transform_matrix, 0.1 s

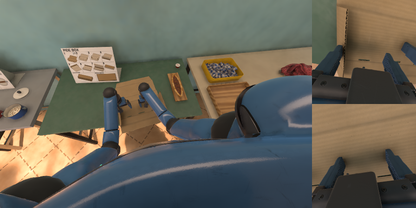R 521 -75 15, 0 0 -100, -2 -100 0, 94. L 510 107 61, 0 -12 -99, -2 -99 12, 94. Base. Camera 88 -20 799, 46 -15 -88, -31 -95 0
right matrix: 1.000 -0.019 0.001 0.521 -0.019 -1.000 0.000 -0.075 0.001 0.000 -1.000 0.015; gripper: 0.094
left matrix: 1.000 -0.017 0.002 0.510 -0.017 -0.993 -0.117 0.107 0.004 0.117 -0.993 0.061; gripper: 0.094
base: 0.000 0.000 0.000

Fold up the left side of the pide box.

right matrix: 1.000 -0.020 -0.002 0.521 -0.020 -1.000 -0.003 -0.075 -0.002 0.003 -1.000 0.006
left matrix: 1.000 -0.017 -0.004 0.513 -0.017 -0.994 -0.106 0.123 -0.002 0.106 -0.994 0.066
